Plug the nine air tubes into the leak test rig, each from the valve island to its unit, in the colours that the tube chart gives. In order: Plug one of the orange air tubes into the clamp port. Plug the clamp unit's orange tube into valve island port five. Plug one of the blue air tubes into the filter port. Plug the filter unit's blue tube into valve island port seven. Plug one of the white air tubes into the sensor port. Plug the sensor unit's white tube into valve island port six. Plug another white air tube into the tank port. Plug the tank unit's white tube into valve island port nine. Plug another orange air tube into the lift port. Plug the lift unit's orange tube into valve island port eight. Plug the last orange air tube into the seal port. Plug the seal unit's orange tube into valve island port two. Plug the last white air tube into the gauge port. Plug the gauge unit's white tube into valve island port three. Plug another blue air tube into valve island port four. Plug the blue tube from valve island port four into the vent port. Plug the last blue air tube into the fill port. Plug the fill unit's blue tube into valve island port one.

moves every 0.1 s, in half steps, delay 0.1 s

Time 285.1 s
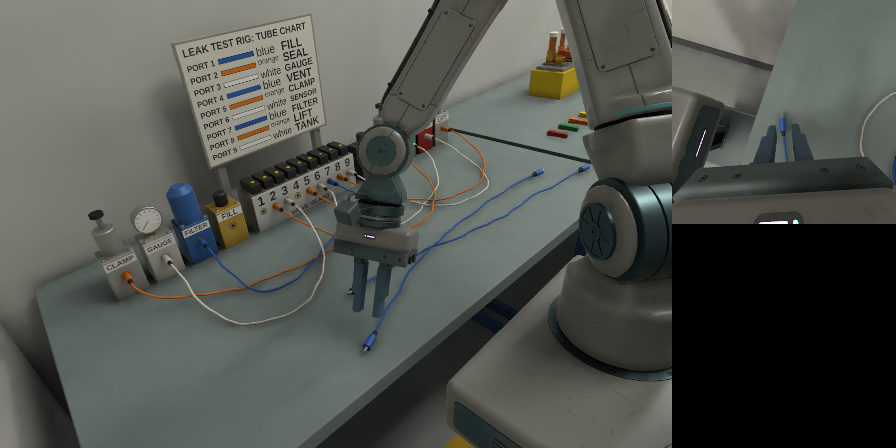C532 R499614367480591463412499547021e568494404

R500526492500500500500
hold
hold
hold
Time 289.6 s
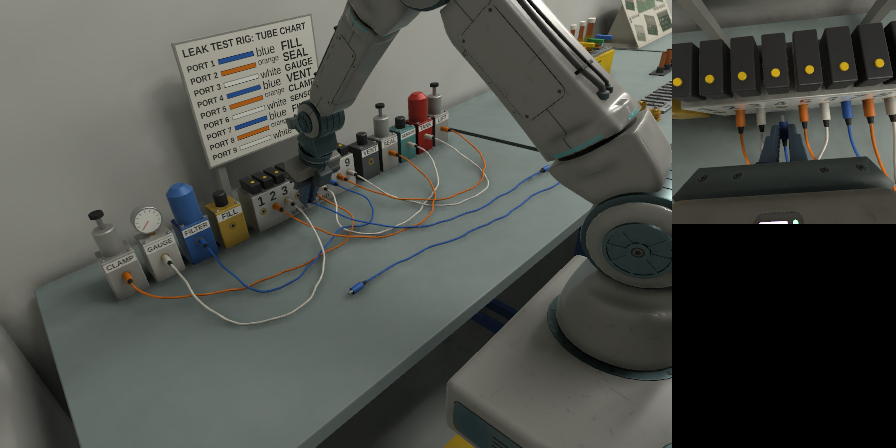C532 R469613465472590534577500564011e529504395

hold
hold
hold
hold
R497500505
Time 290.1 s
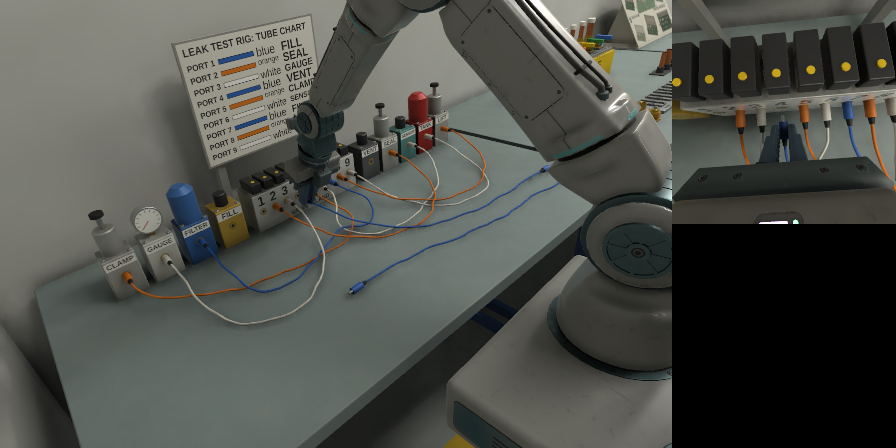C532 R469613465472590534577500564011e529504395

R491500512500502500500
R486500517
R483500519
R485498521
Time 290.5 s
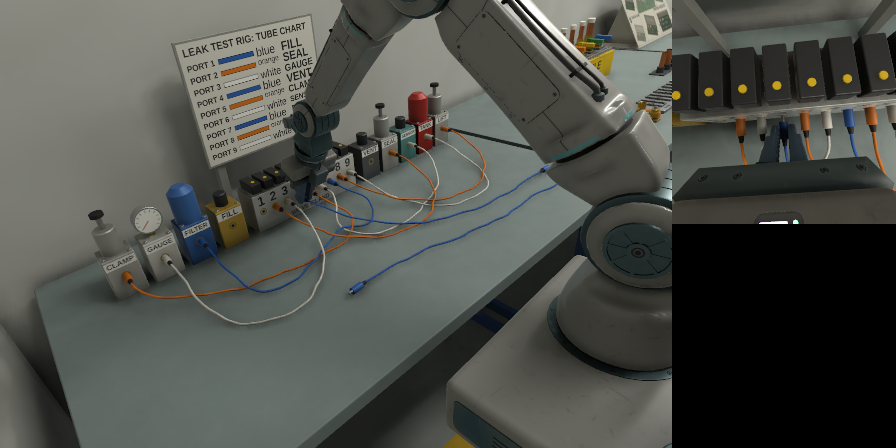C532 R467613467473590534578500563011e528506396

R482498522
R488500514
R500500498
R503500497
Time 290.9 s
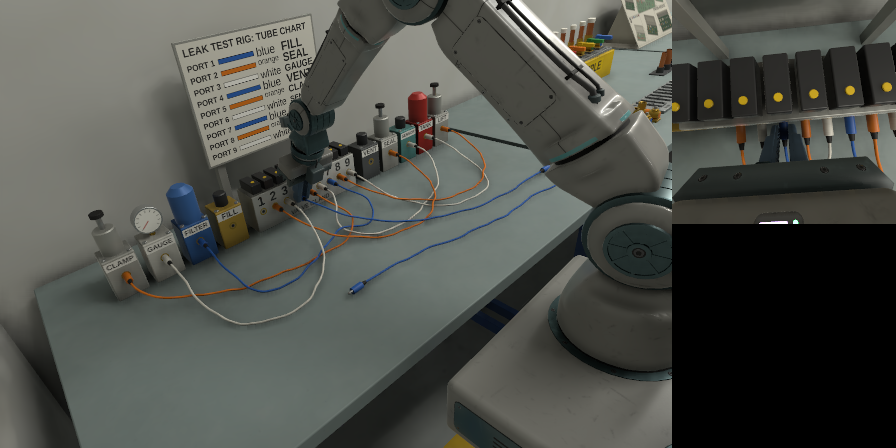C532 R466614469473591533578500563011e527508397

hold
hold
R502500499500500500512
hold
